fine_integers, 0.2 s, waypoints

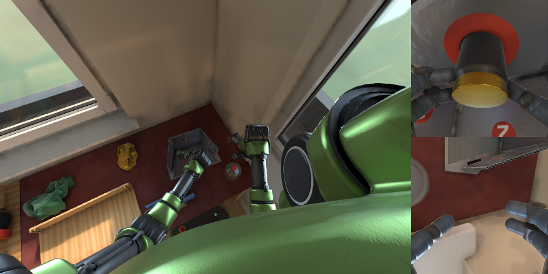R 365 -294 171, 54 14 -83, 81 17 56, 60, tips 0 -39 137, 12 38 139, -12 38 139. L 464 -97 49, 37 -23 -90, 52 86 0, 45, tips 0 33 130, 12 -32 130, -12 -27 129. Base. Camera 90 -25 968, 43 -18 -89, -38 -92 0
36537,-29448,17128,17076,21128,6670,5982,0,-3900,13733,1151,3796,13852,-1152,3789,13875,46350,-9652,4861,7244,26009,-1691,4523,0,3290,13004,1151,-3221,12981,-1152,-2666,12862,0,0,0

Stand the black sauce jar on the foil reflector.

36566,-29463,17083,17084,21130,6674,5988,0,-3899,13740,1151,3751,13825,-1152,3788,13848,46337,-9683,4479,7239,26011,-1681,3033,0,2886,12900,1152,-2823,12977,-1152,-2480,12801,-7,-7,-6
